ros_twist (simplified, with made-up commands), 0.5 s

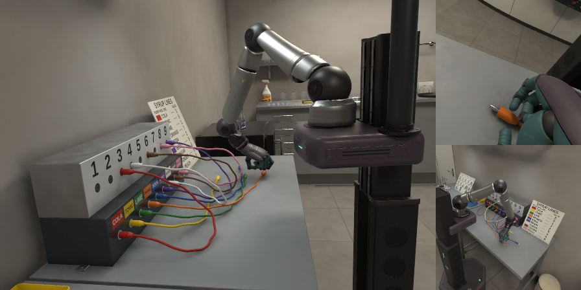R 241 -355 20, -7 -27 -96, -97 24 0, 15, tips 17 26 106, 17 68 107, 6 44 74, -10 40 66, -22 40 59. Base. Camera 313 925 416, 7 -97 -21, -100 -6 -7

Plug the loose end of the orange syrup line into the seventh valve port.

twist: {linear: {x: -0.021, y: 0.010, z: -0.011}, angular: {x: 0.00, y: 0.00, z: -0.16}}
gripper: {position: 0.015}
thumb: {thumb_x: 0.000, thumb_y: 0.000, thumb_z: 0.000}
index: {index_x: 0.000, index_y: 0.000, index_z: 0.000}
middle: {middle_x: 0.000, middle_y: 0.000, middle_z: 0.000}
ring: {ring_x: 0.000, ring_y: 0.000, ring_z: 0.000}
little: {little_x: 0.000, little_y: 0.000, little_z: 0.000}
cmd_vel: {linear: {x: 0.000, y: 0.000}, angular: {z: 0.000}}
